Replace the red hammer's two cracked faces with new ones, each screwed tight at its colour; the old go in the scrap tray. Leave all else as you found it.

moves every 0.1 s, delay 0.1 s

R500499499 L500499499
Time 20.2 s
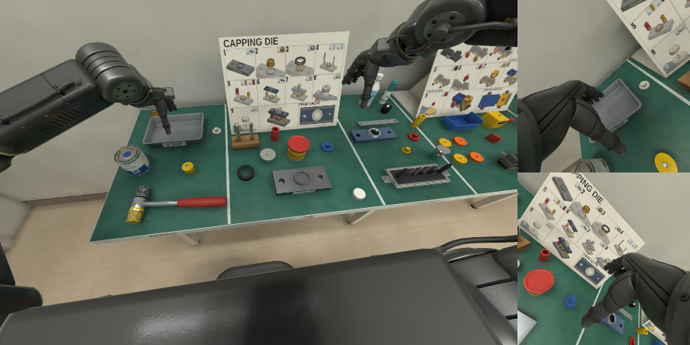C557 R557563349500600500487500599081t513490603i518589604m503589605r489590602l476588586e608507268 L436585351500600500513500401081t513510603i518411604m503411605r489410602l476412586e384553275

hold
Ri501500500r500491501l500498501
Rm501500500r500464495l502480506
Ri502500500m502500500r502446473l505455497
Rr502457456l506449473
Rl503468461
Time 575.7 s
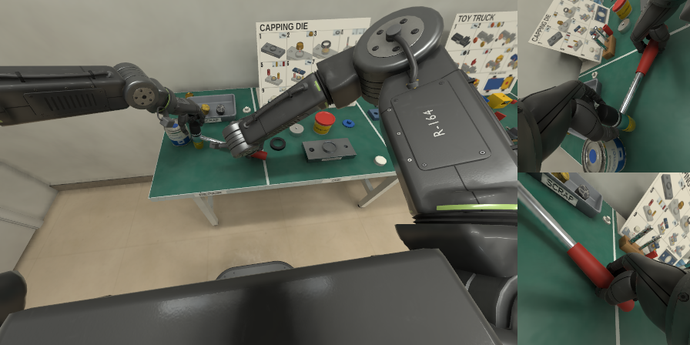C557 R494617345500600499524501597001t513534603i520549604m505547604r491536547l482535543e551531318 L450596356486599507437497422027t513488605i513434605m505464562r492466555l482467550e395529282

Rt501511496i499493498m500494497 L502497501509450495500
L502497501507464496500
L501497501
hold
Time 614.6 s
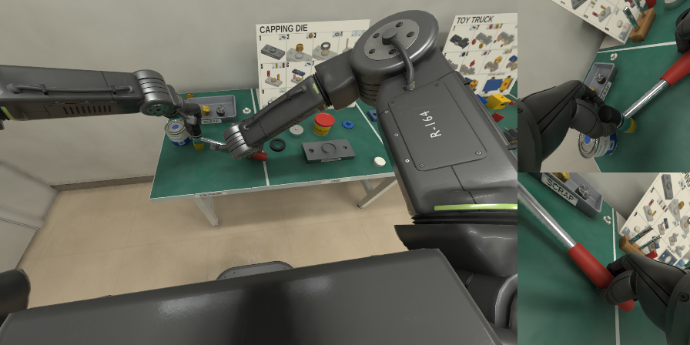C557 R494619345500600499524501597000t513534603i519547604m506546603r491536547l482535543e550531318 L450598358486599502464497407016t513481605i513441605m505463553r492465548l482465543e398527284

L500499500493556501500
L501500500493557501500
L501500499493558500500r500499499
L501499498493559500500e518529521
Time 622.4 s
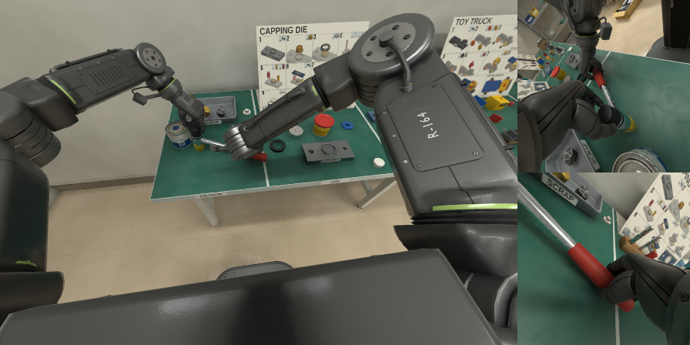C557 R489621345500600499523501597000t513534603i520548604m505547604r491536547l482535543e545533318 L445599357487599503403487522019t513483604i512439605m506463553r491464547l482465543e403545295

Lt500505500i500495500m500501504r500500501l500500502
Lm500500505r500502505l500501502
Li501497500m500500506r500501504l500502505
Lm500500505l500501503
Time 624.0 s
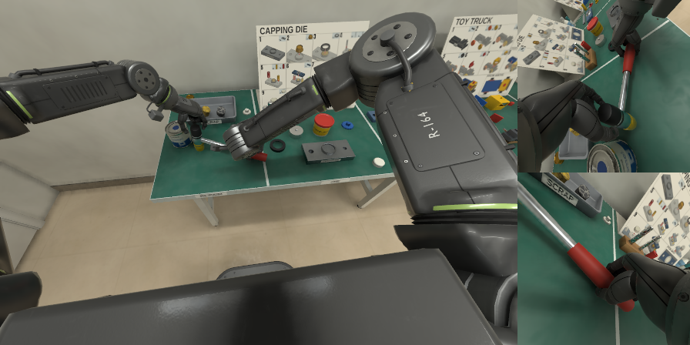C557 R489620345500600499524501597000t513534603i520548604m506546604r491536547l482535543e545533318 L445600358484599502417488445028t513488604i513433605m506463563r491466555l482467550e392536285

L503498498510442496500
L502498500509448497500
L502497501508460498500
hold
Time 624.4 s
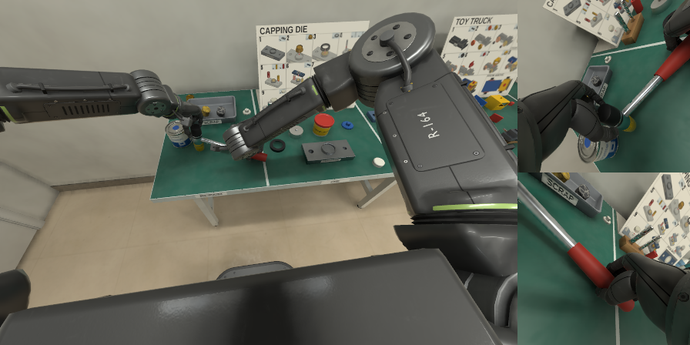C557 R489620345500600499523501597000t513535603i520547604m506546604r491536547l482535543e545533318 L445600358487599502466497406028t513488604i513433605m506463563r491466555l482467550e393529284

L501498500503488500500
Lt500499500
Lt500495500i500505500
hold
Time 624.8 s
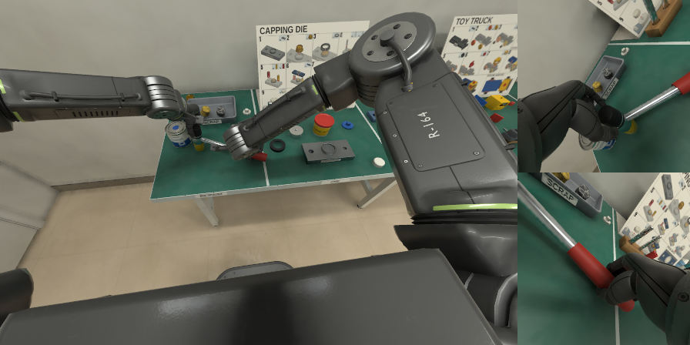C557 R489620345500600499523501597000t513535603i520547604m506546604r491536547l482535543e545533318 L445599358487599503487502401027t513488604i513433605m506463563r491466555l482467550e395528285

Lt500495500i500505500
Lt500496500i500505500
Rt501512495i499496499m499496497 Lt500496500i500505500
Lt500499500i500505500
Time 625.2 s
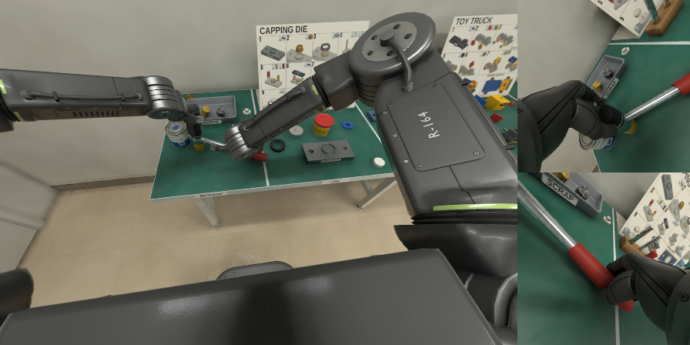C557 R489620345500600499523501597000t513535603i520547604m506546604r491537547l482535543e545533318 L445599358487599503488502401019t513483604i513439605m506463563r491466555l482467550e395528285

Lt500495499i500505499
Lt501486497i502514496m500500497r500500498l500500498
Lt502477493i503521493
Lt502476492i503522492r500500498l501500498
Lt502475492i503523492m500500497r500500498l501499498
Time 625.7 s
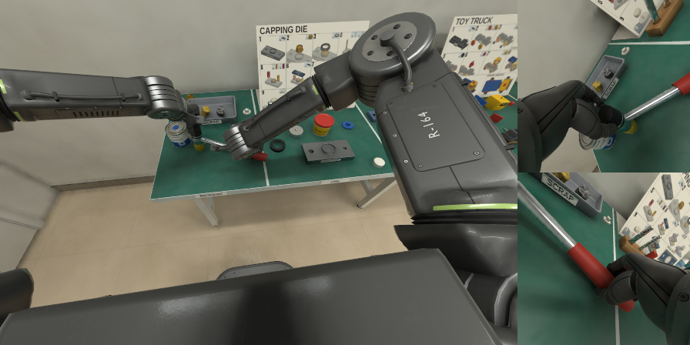C557 R489620345500600499523501597000t513534603i519548604m505546604r491537547l482535543e545533318 L445599358487599503487502401016t513481604i513442605m506463560r491466554l482467549e395528285

Lr500500498
Lt503476493m500500497r500500498l500500498
Lm500500497r500500498l500500498
hold
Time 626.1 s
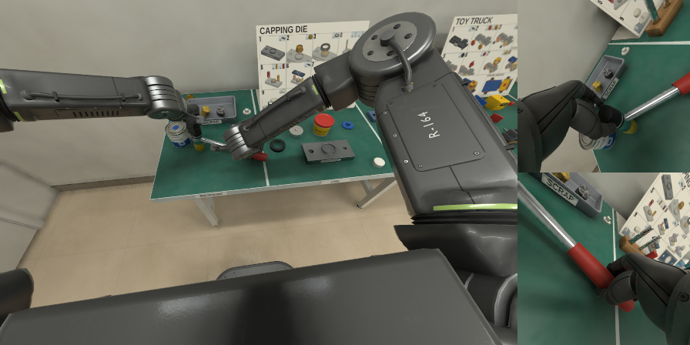C557 R489620345500600499523501597000t513534603i519548604m505546604r491537547l482535543e545533318 L445599358487599503487502401016t512481604i512442605m506463557r491466552l482466547e395528285

Lm500500498r500500498l500500498
hold
L501499499499506500500m500499498r500499498l500499498
L501499499498515501500
L501499499497523501500
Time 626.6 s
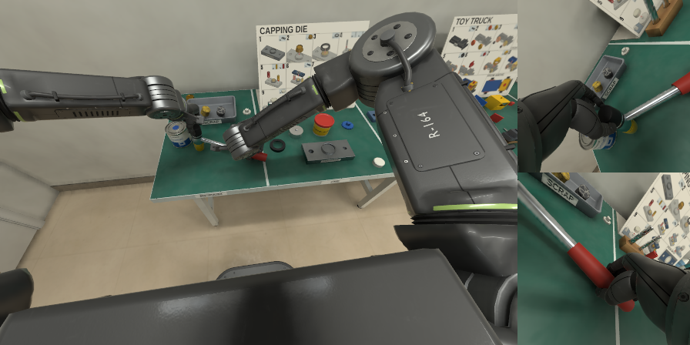C557 R489620345500600499523501597000t513534603i519548604m505546604r491537547l482535543e545533318 L445599358487599503486501401016t512481604i512442605m506463554r491466549l482466544e395528285

L500499499497527501500e495500495
L501499499497529500500t501477492r500499499
L501499499496530500500
L501499499496530501500
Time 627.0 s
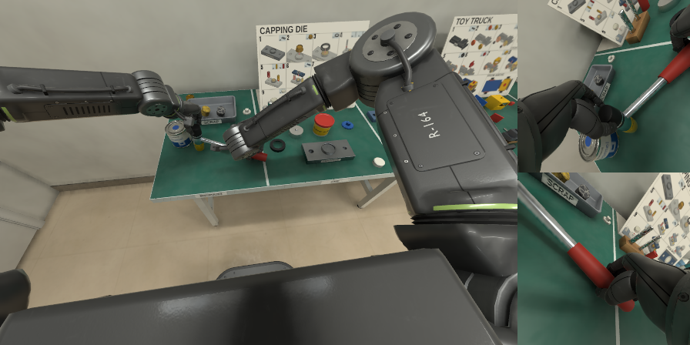C557 R489620345500600499523500597000t513534603i519548604m505546604r491536547l482535543e545533318 L445599358486599503461497408016t514480604i512442605m506462553r492465548l482465543e393528284

L501499499496531501500
L501499499497531501500
L500499499497531500500
L500499499496530500500
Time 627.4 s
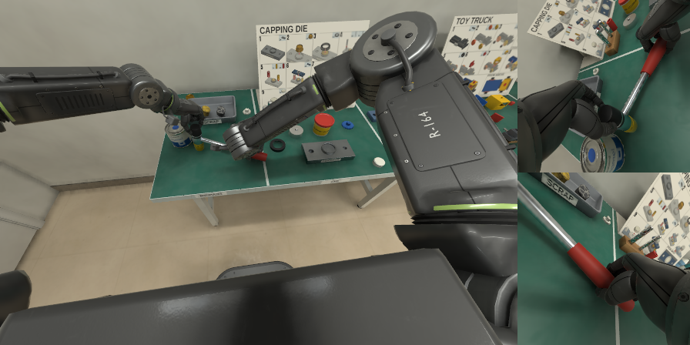C557 R494619345500600500524500597000t513534603i519548604m505546604r491536547l482535543e550532318 L450598358486599503433493426016t513480604i512442605m506462553r492464547l482465543e396531284

L500499499496530501500e504518509
L501499499496531501500
L501499498496531501500t499477493
L501499498496531501500
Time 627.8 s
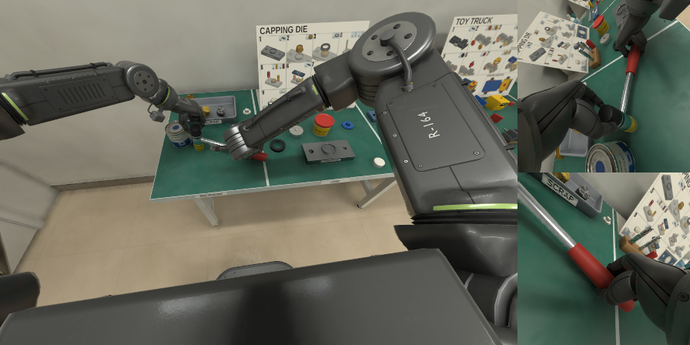C557 R489620345500600499523500597000t513534603i519548604m505546604r491536547l482535543e545532318 L445599358487599503413490452016t514480604i512442605m506462553r492464547l482465543e392538285

L501499498496531501500
L501499499496530501500
L501499499496530501500e521508517
L500499499496530501500
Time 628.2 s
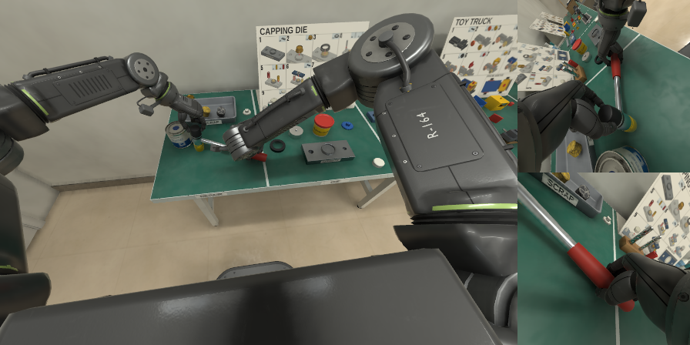C557 R489621345500600499523500597000t513534603i519548604m505546604r491536547l482535543e545533318 L445600358487599503402487484016t513480604i512441605m506462553r492464547l482465543e395543289

L500499499496530501500
L500499499497525501500e523502515
hold
hold
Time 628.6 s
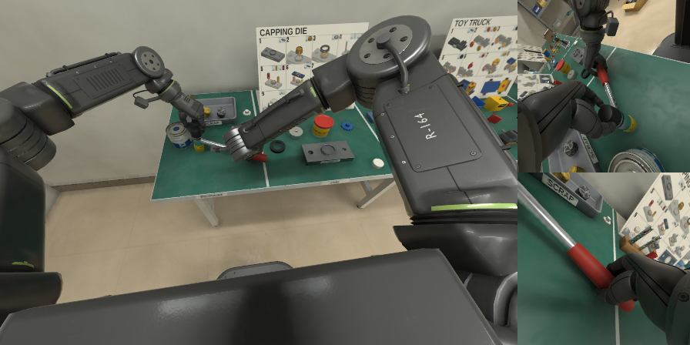C557 R489622345500600499523500597000t513534603i519548604m505546604r491536547l482535543e545533318 L445600358487599503402487515015t513479604i512441605m506462553r492464547l482465543e402546294

hold
Rt500511496i499494498
hold
Lt500479493
